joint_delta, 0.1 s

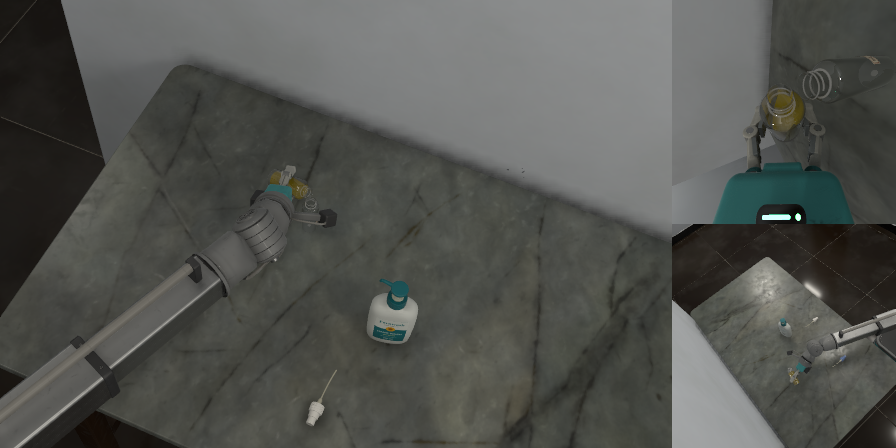R joints 22 192 190 42 -40 -147, 1020 -300 82, 87 11 -48, -45 -19 -87, 35. Torso joints 436. Camera 210 -633 1379, 50 15 -85, 38 -92 7

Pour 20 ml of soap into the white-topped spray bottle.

R500500500501500499490
